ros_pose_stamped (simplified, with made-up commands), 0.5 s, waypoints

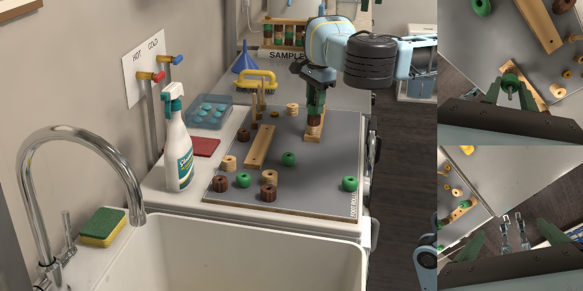R 428 -56 1173, 0 0 -100, 0 -100 0, 110. L 422 324 964, 0 0 -100, 86 -52 0, 36. Base. Camera -92 1441 1509, 53 -69 -48, -80 -59 -3
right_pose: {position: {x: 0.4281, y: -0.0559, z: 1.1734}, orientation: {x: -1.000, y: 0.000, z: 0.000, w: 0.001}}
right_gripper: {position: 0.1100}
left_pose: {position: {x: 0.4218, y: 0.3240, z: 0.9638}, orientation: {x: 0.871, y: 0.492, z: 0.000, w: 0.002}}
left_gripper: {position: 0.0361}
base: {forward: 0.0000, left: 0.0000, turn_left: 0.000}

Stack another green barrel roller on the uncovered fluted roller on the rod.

right_pose: {position: {x: 0.4282, y: -0.0559, z: 1.1732}, orientation: {x: -1.000, y: 0.000, z: 0.000, w: 0.001}}
left_pose: {position: {x: 0.4218, y: 0.3240, z: 0.9627}, orientation: {x: 0.871, y: 0.492, z: 0.000, w: 0.002}}
left_gripper: {position: 0.0501}
base: {forward: -0.0002, left: 0.0001, turn_left: 0.000}
